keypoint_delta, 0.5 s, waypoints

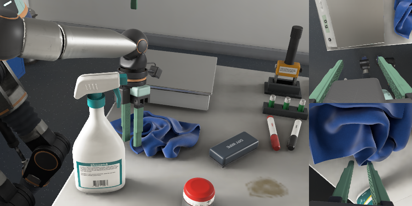R -35 581 751, 0 97 -24, 69 -18 -70, 30. L -32 343 1070, 0 100 0, -23 0 -97, 80. Camera 611, 2 54 84, 100 -3 0

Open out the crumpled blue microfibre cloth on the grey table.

R500500500520494479479505521
